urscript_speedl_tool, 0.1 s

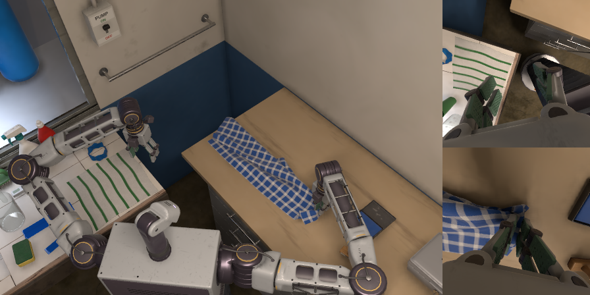R 263 1520 887, 0 100 -1, 61 0 -79, 11. L -400 1316 1034, 0 100 0, 95 0 -31, 74. Camera 1552, -6 78 62, 100 8 0

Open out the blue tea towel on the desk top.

speedl(in_tool([-0.007, 0.003, 0.014, 0.00, 0.00, 0.00]), a=5) # right
rq_move(241) # right
speedl(in_tool([0.000, 0.000, 0.000, 0.00, 0.00, 0.00]), a=5) # left
rq_move(87) # left
